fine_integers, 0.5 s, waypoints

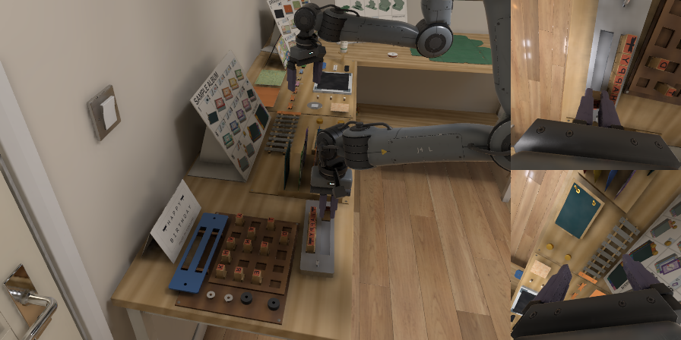R 340 -272 210, 0 0 -100, 71 71 0, 94. L 226 177 60, 0 0 -100, 100 4 0, 15. Base. Camera 238 953 735, 18 -79 -58, -98 -20 -2
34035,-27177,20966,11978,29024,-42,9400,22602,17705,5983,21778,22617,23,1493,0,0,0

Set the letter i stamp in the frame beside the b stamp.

34045,-27209,20983,11977,29025,-39,9400,22603,17453,4742,21788,22596,40,0,-6,2,0
